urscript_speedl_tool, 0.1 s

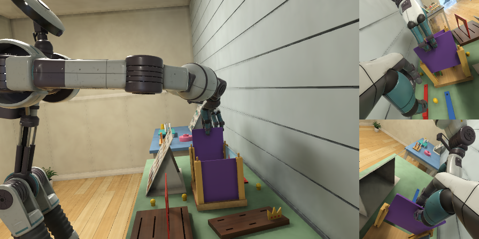R 115 220 1368, -4 100 5, -4 -5 100, 0, tips 21 48 153, 30 67 154, 6 68 154. L 169 248 1530, 4 99 -13, -35 14 93, 44, tips 21 -25 153, 29 -90 154, 6 -90 154. Base. Camera 1252, -1 11 99, 100 9 0

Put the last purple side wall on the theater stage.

speedl(in_tool([-0.003, -0.001, 0.027, 0.00, 0.00, 0.00]), a=5) # right
rq_move(255) # right
set_thumb([0.000, 0.000, 0.000]) # right
set_index([0.000, 0.000, 0.000]) # right
set_middle([0.000, 0.000, 0.000]) # right
speedl(in_tool([0.000, 0.000, 0.000, 0.00, 0.00, 0.00]), a=5) # left
rq_move(160) # left
set_thumb([0.000, 0.000, 0.000]) # left
set_index([0.000, 0.000, 0.000]) # left
set_middle([0.000, 0.000, 0.000]) # left
set_base([0.000, 0.000, 0.00])
